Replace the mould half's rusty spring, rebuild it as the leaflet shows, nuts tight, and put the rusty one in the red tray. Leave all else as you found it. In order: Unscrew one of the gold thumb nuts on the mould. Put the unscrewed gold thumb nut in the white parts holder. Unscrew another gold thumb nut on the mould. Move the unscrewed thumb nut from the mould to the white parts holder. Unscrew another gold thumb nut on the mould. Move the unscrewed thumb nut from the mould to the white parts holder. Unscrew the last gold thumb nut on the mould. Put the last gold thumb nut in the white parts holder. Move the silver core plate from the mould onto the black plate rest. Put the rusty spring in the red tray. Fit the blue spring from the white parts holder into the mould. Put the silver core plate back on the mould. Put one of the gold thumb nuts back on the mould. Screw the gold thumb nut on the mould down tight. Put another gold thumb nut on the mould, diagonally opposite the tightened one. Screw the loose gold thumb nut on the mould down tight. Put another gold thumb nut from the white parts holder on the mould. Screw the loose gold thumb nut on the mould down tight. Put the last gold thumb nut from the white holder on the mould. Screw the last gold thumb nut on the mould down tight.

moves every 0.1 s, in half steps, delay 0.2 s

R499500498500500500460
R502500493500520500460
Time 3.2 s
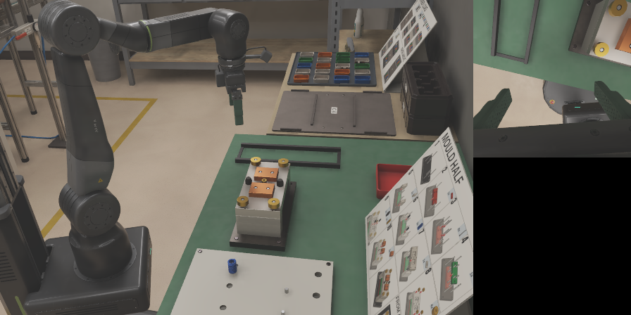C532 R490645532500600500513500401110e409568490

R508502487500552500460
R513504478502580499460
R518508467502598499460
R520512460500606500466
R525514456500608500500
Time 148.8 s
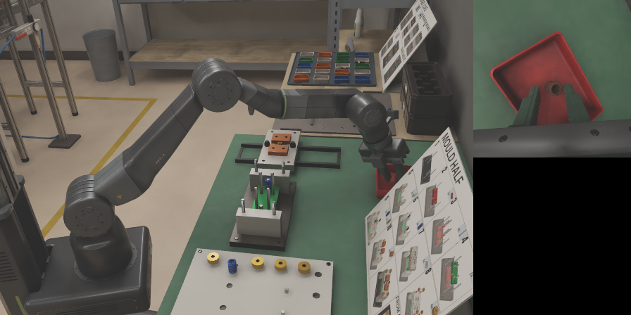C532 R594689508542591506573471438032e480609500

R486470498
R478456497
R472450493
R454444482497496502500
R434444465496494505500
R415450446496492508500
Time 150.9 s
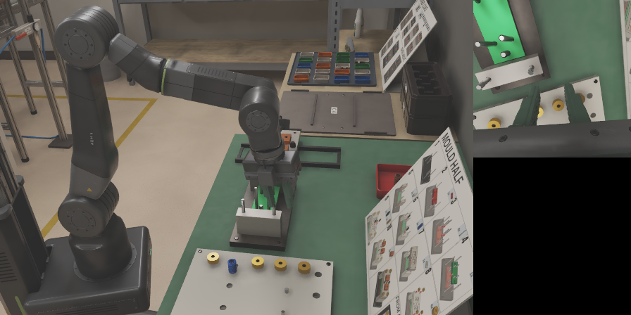C532 R511664453515599502593487465032e420570478

R420544440497490512500
R439550455497488512500
R462548473496490511500
R483538488496492508500
R495522496
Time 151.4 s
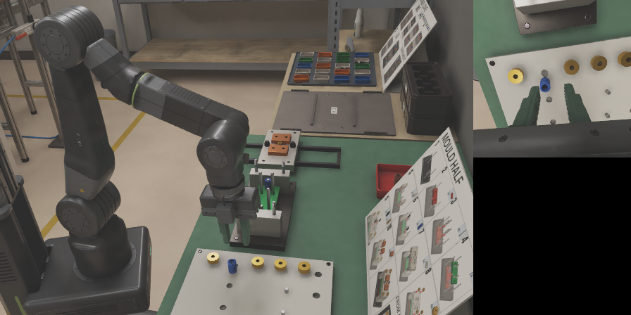C532 R486675435503600501597497477032e416569474

hold
R498500501500500500500
hold
R498502501
R497520500
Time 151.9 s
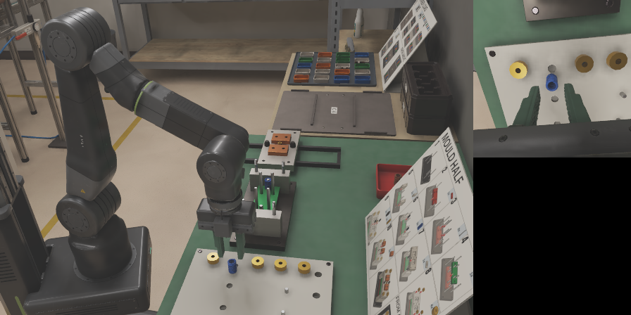C532 R485679434500600500598500479032e418569473

R497540500
R500540500
R500526500
R498512501
hold
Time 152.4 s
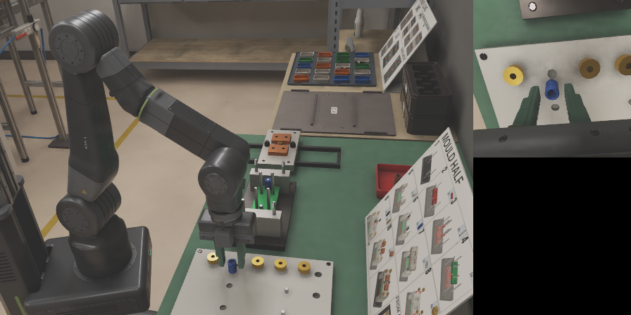C532 R485687434500600500598500479032e423571472

hold
R498500501500500500468
hold
hold
R500498500
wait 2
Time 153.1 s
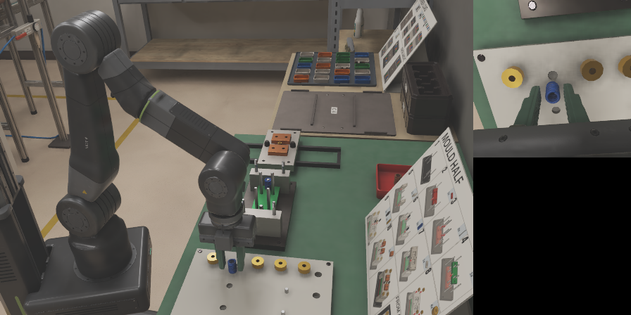C532 R485687434500600500598500479019e423571472

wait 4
R500500503
hold
hold
hold
R500478500
R500454503
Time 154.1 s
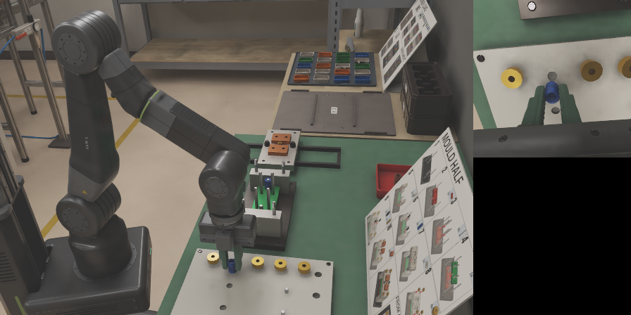C532 R485687434500600500598500479017e423571472

R501438512
R507430522
R518428544
R528432564
R534444579
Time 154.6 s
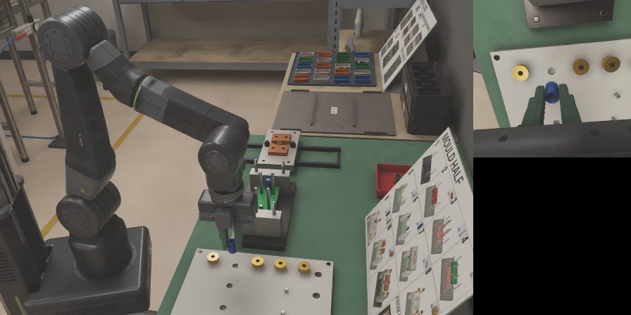C532 R487671439500600500598500479017e414569476

R537458587
R540470590
R541480592
R539498588
R533516578
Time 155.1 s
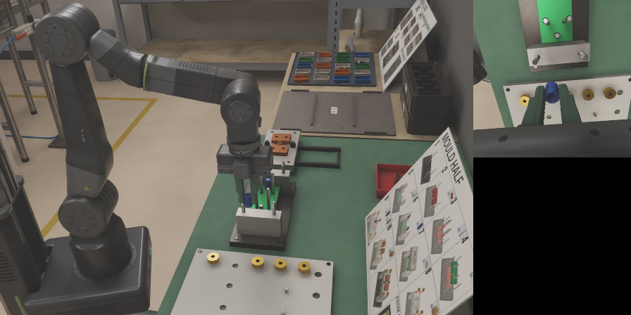C532 R498660462500600499598500479017e413568480

R519538546
R506556515
R500550500
R499534498
R499516498
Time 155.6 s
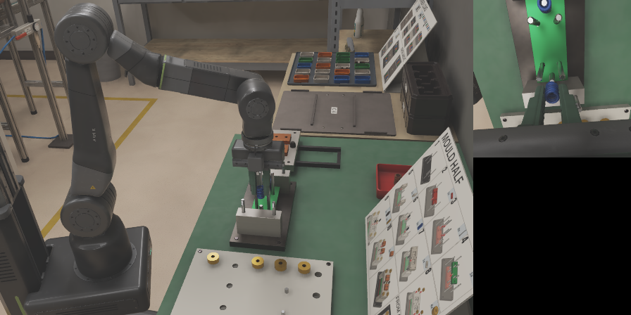C532 R503669473500600500598500479017e419569482

hold
hold
hold
R497502500
R497506500
R500508500
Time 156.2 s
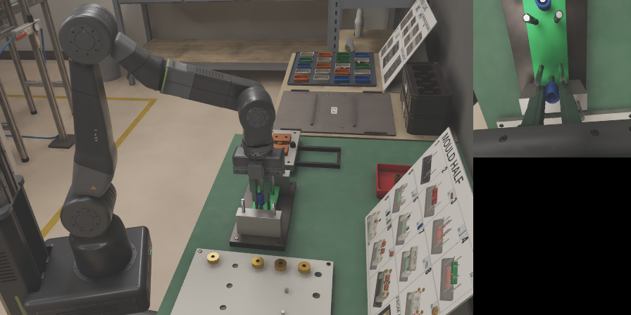C532 R503673473500600500598500479017e421570482

R500510500
hold
R498504501
hold
hold
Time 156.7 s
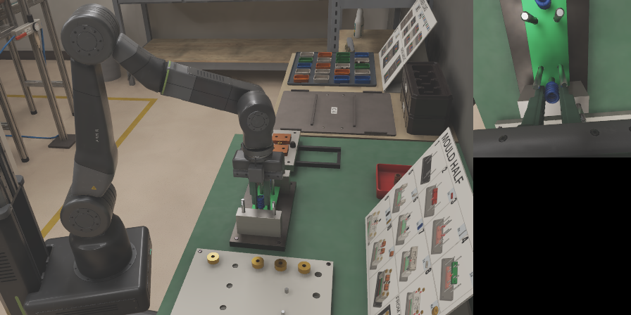C532 R503674472500600500598500479017e422570482

R498516501
R498532501
R500532500
R500522500
R498510501
hold
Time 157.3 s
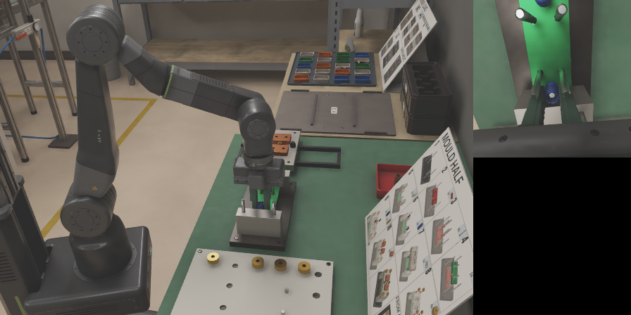C532 R503680472500600500598500479017e425571483

hold
R498502501500500500514
hold
hold
hold
hold
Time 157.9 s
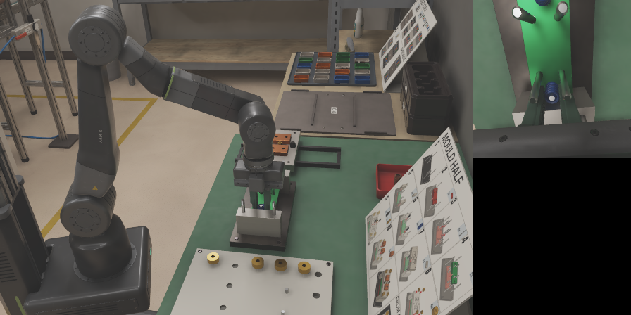C532 R503681473500600500598500479028e426571483

hold
R499486498
R499466498
R498442501
R498424501
R502426523500500500540
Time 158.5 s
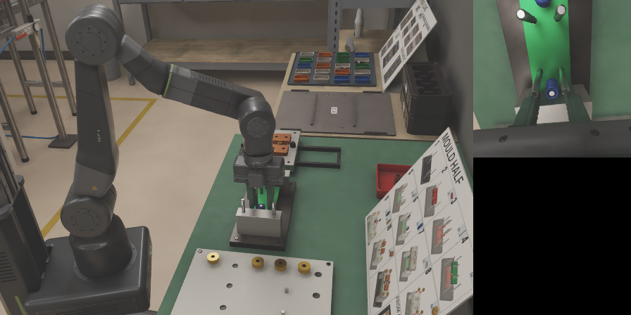C532 R503674473500600500598500479031e422570482

R512440563500500500540
R520460597500500500540
R521480612501500502540
R522496616501500502540
R523504618500500500538
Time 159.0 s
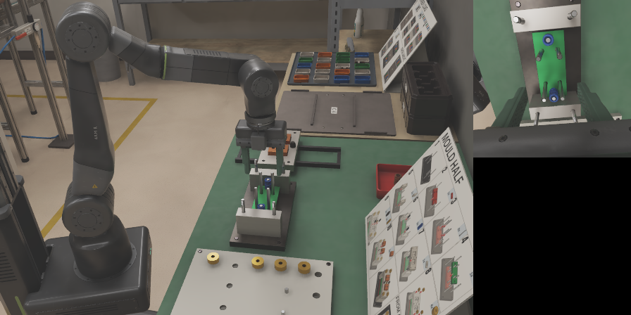C532 R506661488500600499598499479072e418569485

R523508618502500499500
R522512616
R522516616
R522520616
R522528613
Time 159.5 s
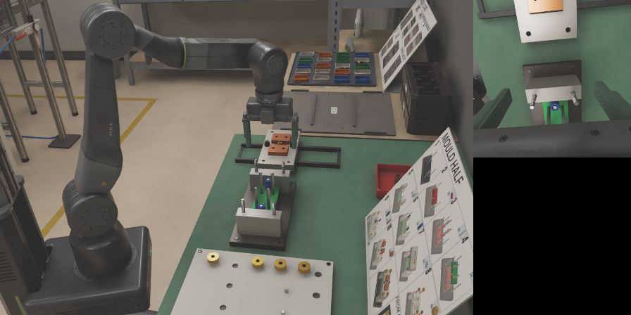C532 R513663523500600499598500479109e429573497

R523534610
R520540600
R517544582
R512544556
R506540531
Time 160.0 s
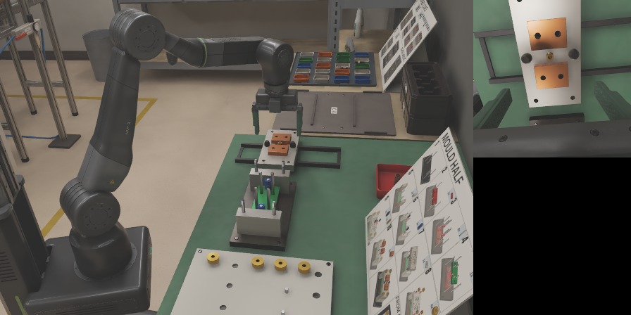C532 R518671549500600499598500479109e438580510

R501528512
hold
hold
R498498497
hold
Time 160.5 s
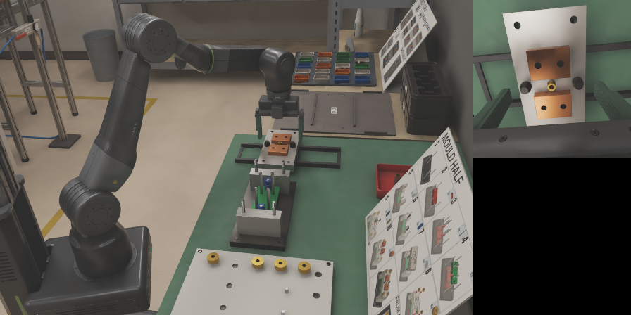C532 R520679555500600500598500479109e443584516

R499508498
R497526500
R497542500
R499550498
R499544498
